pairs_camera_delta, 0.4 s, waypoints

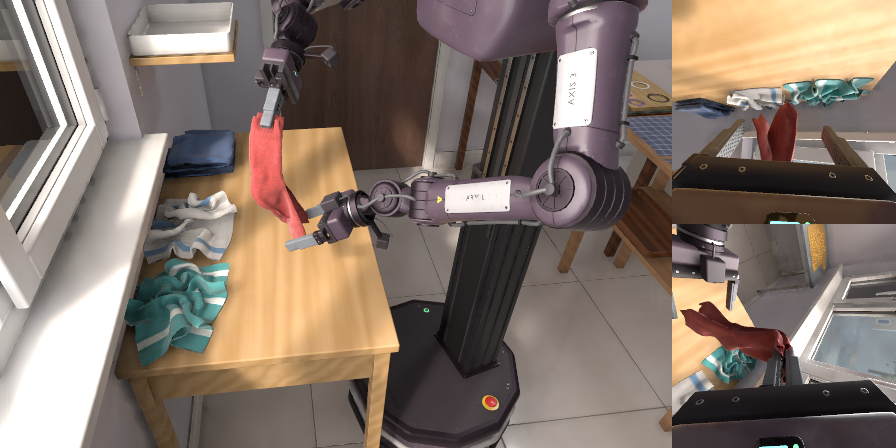R -123 -183 908, -22 94 -25, -15 -29 -95, 4. L -68 9 1024, -82 26 51, -30 57 -77, 105. Base. Camera 1577, 0 -77 -64

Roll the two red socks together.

R: position x=+0 y=+0 z=+0 rotation rx=+0.1 ry=+0.0 rz=+0.0 grip=-4 | L: position x=-1 y=+2 z=-2 rotation rx=+1.0 ry=-0.4 rz=-1.1 | base forward=+0 left=+0 turn_left=+0.0
